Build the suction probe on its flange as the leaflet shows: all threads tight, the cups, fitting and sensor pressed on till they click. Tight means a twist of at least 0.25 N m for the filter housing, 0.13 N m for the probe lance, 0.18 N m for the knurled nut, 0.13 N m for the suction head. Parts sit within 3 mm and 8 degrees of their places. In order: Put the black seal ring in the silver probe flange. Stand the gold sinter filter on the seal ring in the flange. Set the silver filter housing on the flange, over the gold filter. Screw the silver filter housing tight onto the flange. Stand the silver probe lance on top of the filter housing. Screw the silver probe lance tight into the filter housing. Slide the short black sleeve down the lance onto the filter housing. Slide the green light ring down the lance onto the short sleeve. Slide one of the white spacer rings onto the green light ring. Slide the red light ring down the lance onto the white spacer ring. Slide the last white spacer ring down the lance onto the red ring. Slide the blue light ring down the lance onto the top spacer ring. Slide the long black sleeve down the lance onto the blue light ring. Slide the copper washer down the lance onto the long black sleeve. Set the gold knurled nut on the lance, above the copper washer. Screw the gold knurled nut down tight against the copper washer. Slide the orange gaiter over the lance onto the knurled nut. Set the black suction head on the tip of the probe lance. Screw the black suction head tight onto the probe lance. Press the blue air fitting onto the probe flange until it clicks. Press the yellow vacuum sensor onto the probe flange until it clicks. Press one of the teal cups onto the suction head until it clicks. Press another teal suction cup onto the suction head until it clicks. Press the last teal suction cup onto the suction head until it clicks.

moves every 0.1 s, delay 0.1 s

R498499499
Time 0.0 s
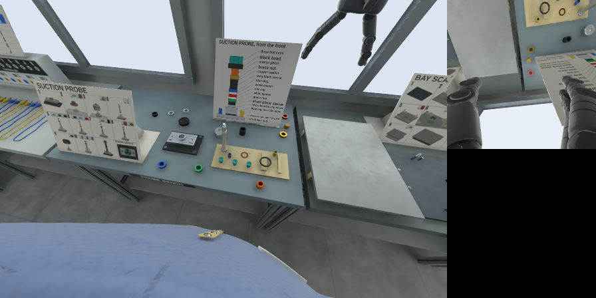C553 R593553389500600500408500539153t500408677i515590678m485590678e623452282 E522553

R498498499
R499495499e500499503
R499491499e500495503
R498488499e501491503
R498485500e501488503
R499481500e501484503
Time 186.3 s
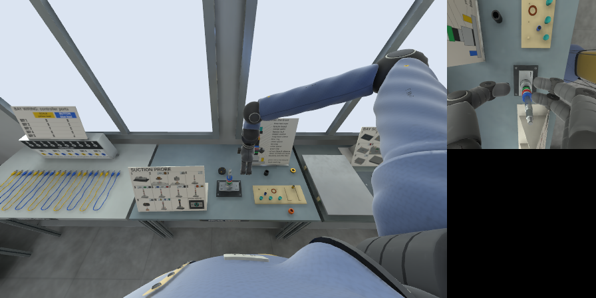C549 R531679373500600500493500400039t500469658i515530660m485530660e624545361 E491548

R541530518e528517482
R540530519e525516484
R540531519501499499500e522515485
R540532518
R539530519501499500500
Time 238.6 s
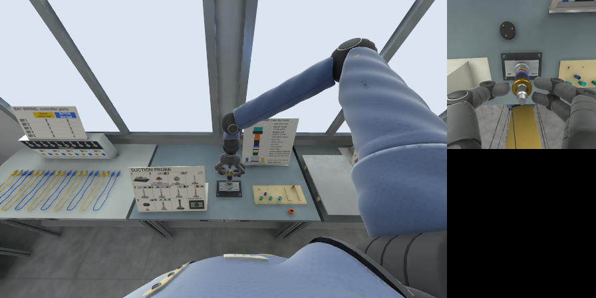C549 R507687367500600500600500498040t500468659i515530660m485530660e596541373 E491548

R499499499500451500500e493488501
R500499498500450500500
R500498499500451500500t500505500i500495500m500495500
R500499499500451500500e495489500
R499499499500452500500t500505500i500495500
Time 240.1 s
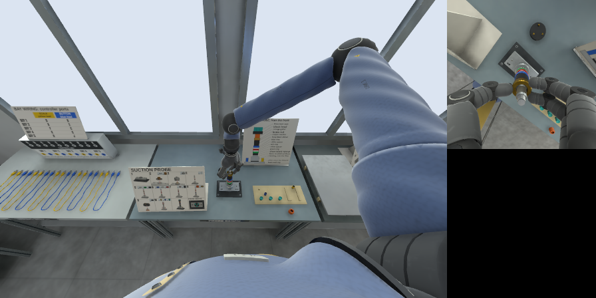C549 R507687367500600500584501554026t500473658i515521660m485523660e596540373 E491548

R499499498500551499500
R498499498500551499500e505512499
R498499498500551500500t500506498
R498499498500551500500
R498499499500551500500
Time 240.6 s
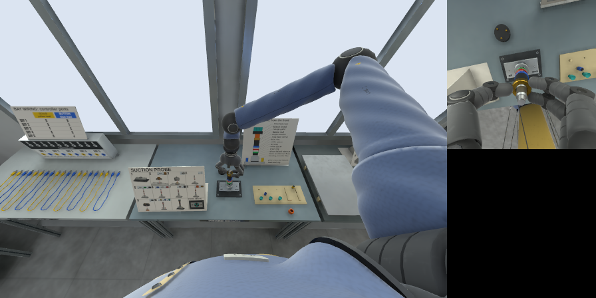C549 R507687367500600499594500465026t500473658i515521660m485522660e599546372 E491548

R498499499501550500500e505511499
R498499499501551500500
R498499499500551500500
R498499499500551500500
R498499499500551500500e504509498
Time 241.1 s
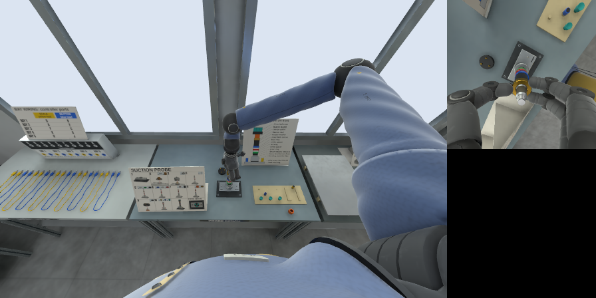C549 R507688367500600500529500404026t500474658i515521660m485522660e603553371 E491548

R498499499500550500500
R498499499500548500500e501502499
R498499499500547500500e500500500
R498499500500546499500
R499499500500548500500
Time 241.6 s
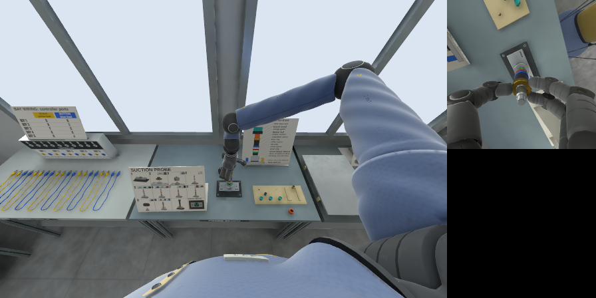C549 R507686367500600500444500417026t500473658i515521660m485522660e604553371 E491548

R499499500500550500500e507509497
R499499499500551500500
R498499499500550500500
R499499499500550500500e506511497
R499499499500551500500
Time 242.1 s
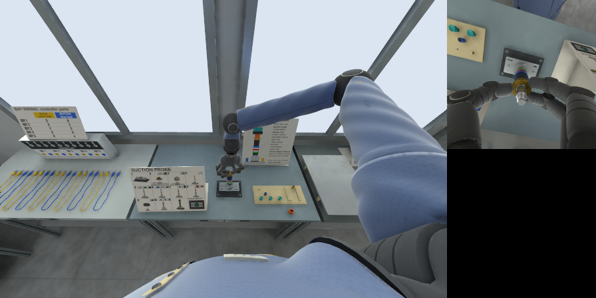C549 R507688367500600500400500493026t500474658i515521660m485522660e606561370 E491548

R499499499500550500500
R499499499499550500500e505509497
R499499499499549500500
R499499499500548500500
R499499499500549500500e504509497
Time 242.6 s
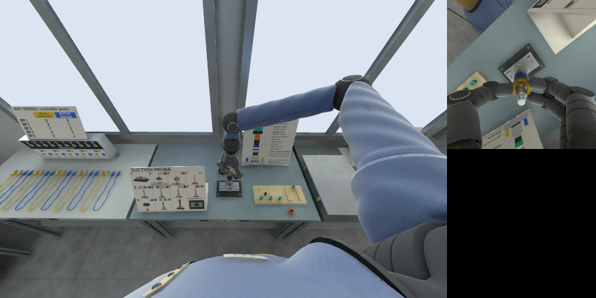C549 R507687366500600500439500579026t500474658i515521660m485522660e608566368 E491548

R499499499500544500500
R499499499500526500500
R499499498500510500500
Rt500504499i500495498m500494497
Rt500503499i500496498m500495497
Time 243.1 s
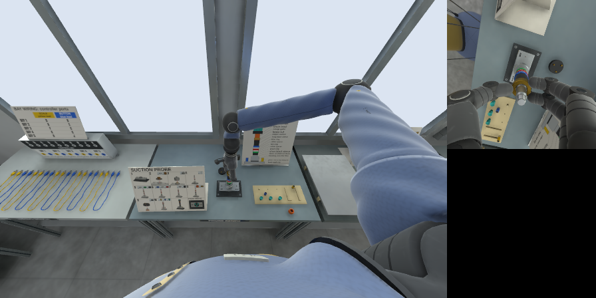C549 R507687366500600500477500597026t500474658i515521660m485522660e608568368 E491548

Rt500502499i500497498m500496498
R499499499500501500500t500501500i500499500m500499500e500496500
R499499499500503500500t500499500i500501500m500501500e497489502
R499499498500504500500t500498500i500503500m500502500e498488502
R499499498501499500500t500497500i500504500m500504500e499492501
R499499499501480500500t500495500i500506500m500505500e499492501
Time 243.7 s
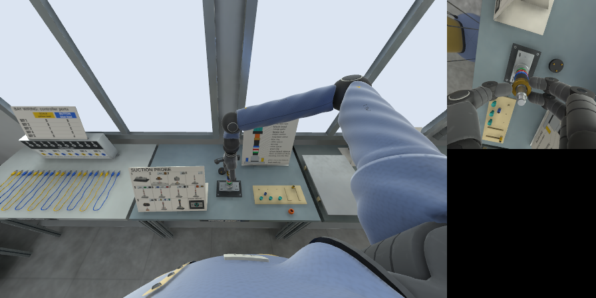C549 R507687366500600500480500598029t500472658i515522660m485523661e607564369 E491548

R499499499500461500500t500496500i500508500m500508500
R500499499500452500500t500498500i500506500m500505500e498490501
R500498499500451500500
R499498499500451500500
R499499499500451500500e498491501
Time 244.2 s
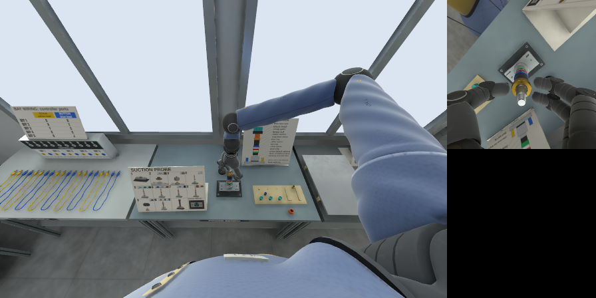C549 R507687366500600500426500567041t500468658i515530660m485531661e605559370 E491548

R499499499500451500500
R499498499500453500500
R500499499501454500500e503499499
R500499499501455500500
R500499499500453500500
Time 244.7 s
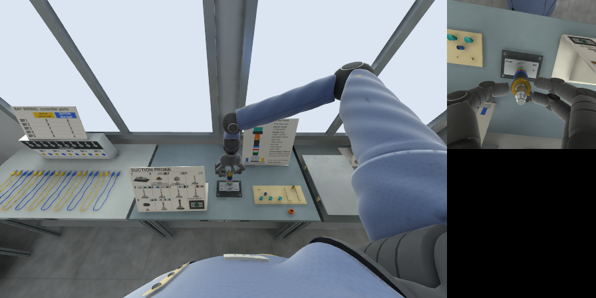C549 R507688367500600500401500486041t500468658i515531660m485531661e604556371 E491548

R499498499500452500500
R498499499500451500500
R498499499501452500500e496490502
R499498499501451500500
R499498499500451500500
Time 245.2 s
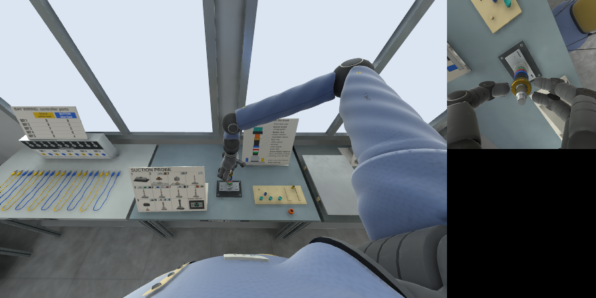C549 R507688367500600500447500415041t500468658i515531660m485531661e602552371 E491548

R499499499500451499500e496490501
R499499499500451500500
R499498498500451500500e497488501
R499497499500451500500
R499499498501450500500
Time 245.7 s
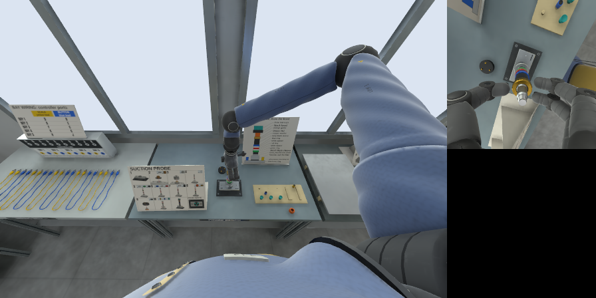C549 R507686367500600500533500406041t500468658i515531660m485531661e599544372 E491548

R499501498500450500500e496492501
R499498499500449500500
R499498499500449500500e494487501
R499499498500449500500
R499498498500450500500e493486501
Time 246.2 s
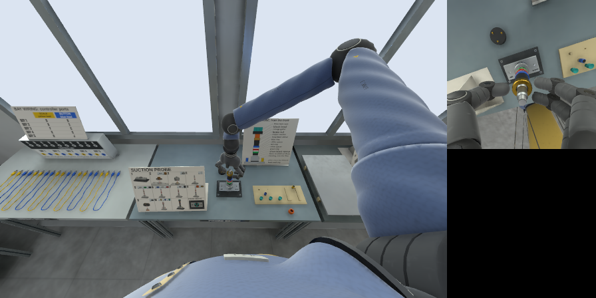C549 R507688367500600500596500470041t500468658i515531660m485531661e595540373 E491548

R499498499501449500500
R500499499500449500500
R500499498500449500500t500508500i500494499m500494499e495489500
R500498499500450500500
R499498498500455500500
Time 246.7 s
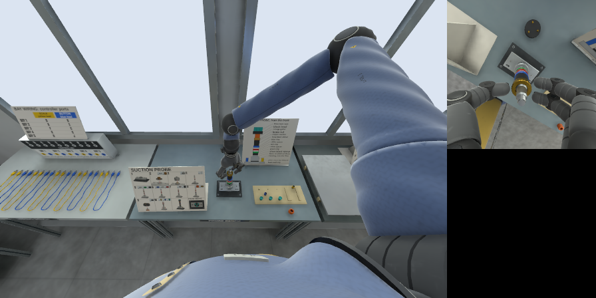C549 R507688367500600500581500559039t500469658i515530660m485530661e590533374 E491548

R499498499500472500500t500498500i500495500m500495500
R500499499500489500500i500495500m500495500e509507499
R500499499500499500500m500501500e513514499
R500499499500508500500t500500499i500500501m500499500e512514499
R499499498500526500500t500504499i500498499m500498499
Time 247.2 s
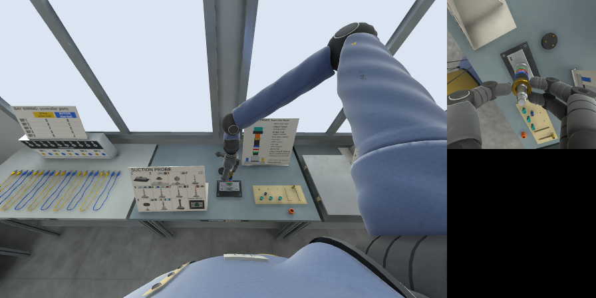C549 R507687367500600500548500588030t500471659i515523660m485523660e591533374 E491548

R498500498500542500500t500507498i500497498m500495498
R498499499500549500500t500508497i500494497m500494497
R498499499500549500500e511515498
R499499499500550500500t500507497i500493497m500493497
R499499499500550500500m500493498e509511498
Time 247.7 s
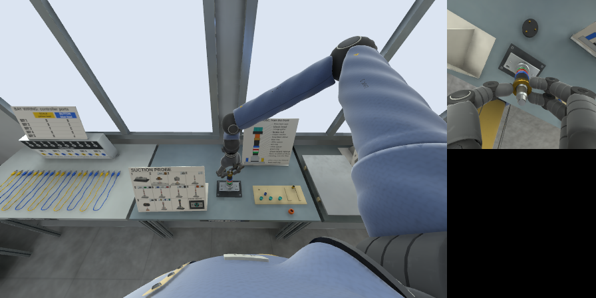C549 R507688367500600500596500528026t500474658i515522660m485522660e596541373 E491548

R499499499500550500500
R498499499500549500500
R499499499500549500500
R499499499500549499500
R499499499500550499500
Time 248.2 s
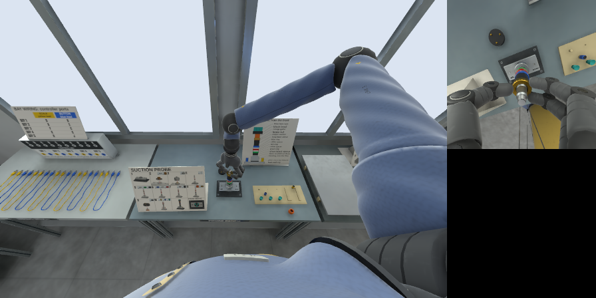C549 R507688367500600500586500449026t500474658i515522660m485522660e599547372 E491548

R499499499500550500500e506509498
R499499499501549500500
R499499499501549500500
R499499499500550500500e507512497
R499499499500549500500
